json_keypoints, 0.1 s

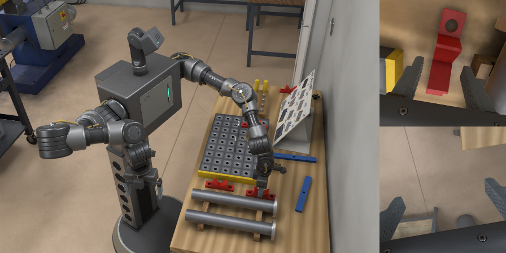R 376 -384 1172, 0 0 -100, 90 45 0, 110. L 631 98 895, 0 0 -100, 35 -94 0, 51. Base. Camera 1069 -999 2238, -47 61 -64, 81 58 -3
{"right": {"points": [376.4, -383.7, 1292.0, 317.8, -412.8, 1172.2, 434.2, -354.9, 1171.7]}, "left": {"points": [631.3, 98.0, 1014.7, 643.4, 64.1, 894.8, 618.4, 131.0, 894.6]}, "base": [0.0, 0.0, 0.000]}

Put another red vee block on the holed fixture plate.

{"right": {"points": [376.5, -383.4, 1292.0, 317.9, -412.5, 1172.2, 434.3, -354.6, 1171.8]}, "left": {"points": [631.2, 97.9, 990.5, 643.6, 63.9, 870.7, 618.6, 130.8, 870.4]}, "base": [-0.1, 0.0, 0.000]}
